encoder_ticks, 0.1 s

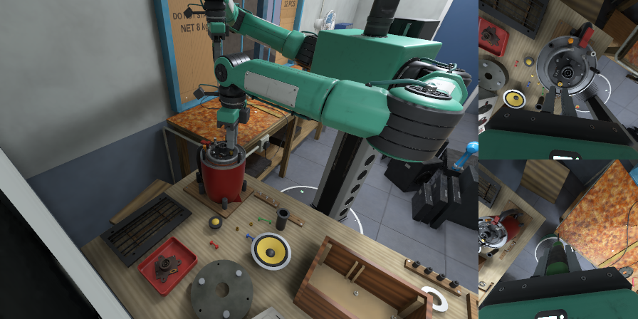R joints 115 58 -88 110 111 -106 -109, 499 -296 401, 0 0 -100, -26 -97 0, 29. L joints 97 21 -91 92 -84 91 -156, 591 28 247, 0 0 -100, -73 -68 0, 13. Torso joints 606. Base. Camera 837 515 602, -39 -69 -61, -88 46 4
3352,2702,1043,3304,3306,839,805,29,3147,2285,1010,3095,1093,3082,278,13,606,0,0,2048

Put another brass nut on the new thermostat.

3352,2701,1043,3303,3306,839,806,0,3162,2310,1012,3109,1107,3090,506,17,606,0,0,2048
